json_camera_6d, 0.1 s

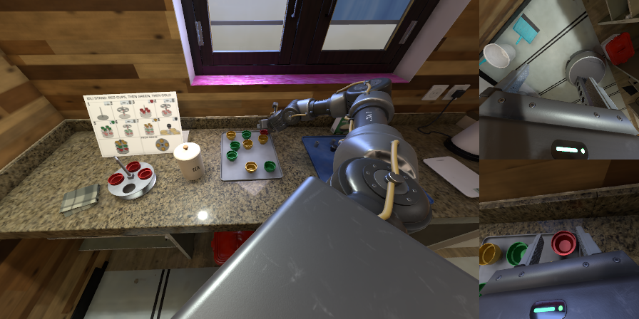R 142 -192 904, -16 -11 98, 98 -16 15, 64. L -531 381 139, 0 68 73, 73 -50 47, 110. Base. Head -43 47. Camera 603, 0 -68 -73
{"right": {"position": [0.142, -0.192, 0.904], "rotation": [-0.139, -0.982, -0.130, 0.977, -0.158, 0.146], "gripper": 0.064}, "left": {"position": [-0.531, 0.381, 0.139], "rotation": [-0.683, -0.534, 0.499, 0.731, -0.499, 0.466], "gripper": 0.110}, "base": [0.000, 0.000, 0.000], "head": [-0.752, 0.819]}

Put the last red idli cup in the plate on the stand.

{"right": {"position": [0.143, -0.186, 0.910], "rotation": [-0.139, -0.982, -0.130, 0.977, -0.157, 0.147], "gripper": 0.064}, "left": {"position": [-0.531, 0.381, 0.139], "rotation": [-0.683, -0.534, 0.499, 0.731, -0.499, 0.466], "gripper": 0.110}, "base": [0.000, 0.000, 0.000], "head": [-0.750, 0.820]}
